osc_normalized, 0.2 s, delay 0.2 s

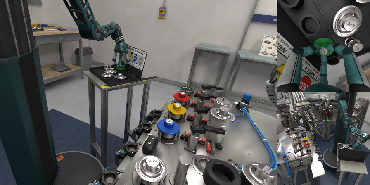R 320 405 4, 0 0 -100, -88 47 0, 23, tips 0 -20 151, 17 10 151, -17 10 151. Base. Camera 313 -699 338, 13 89 -43, 99 -9 10

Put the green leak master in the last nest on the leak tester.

[0.000, -0.006, 0.118, 0.000, 0.000, 0.000, 0.89, 0.000, 0.000, 0.000, 0.000, 0.000, 0.000, 0.000, 0.000, 0.000, 0.000, 0.000, 0.000]
